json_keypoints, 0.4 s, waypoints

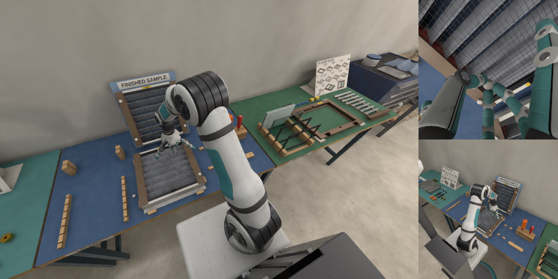R 585 127 123, 0 -1 -100, 100 -8 0, 14, tips 0 -15 145, 102 -33 138, 9 12 146, -9 12 145, -106 -35 135. Base. Camera 13 157 845, 59 -26 -77, -40 -92 0
{"arm": {"points": [585.1, 127.3, 243.5, 567.4, 127.9, 123.6, 601.6, 125.2, 123.4], "thumb": [0.0, -14.8, 145.4], "index": [101.8, -33.3, 137.9], "middle": [9.4, 12.3, 145.7], "ring": [-9.0, 12.3, 145.3], "little": [-105.9, -34.5, 135.4]}, "base": [0.0, 0.0, 0.000]}

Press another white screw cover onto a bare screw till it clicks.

{"arm": {"points": [606.4, 221.0, 243.3, 594.6, 221.0, 122.8, 626.7, 219.6, 123.9], "thumb": [0.0, -13.4, 144.8], "index": [100.7, -33.1, 137.9], "middle": [8.4, 11.3, 144.7], "ring": [-8.4, 11.6, 144.8], "little": [-106.4, -35.1, 134.1]}, "base": [-0.4, -0.7, 0.000]}
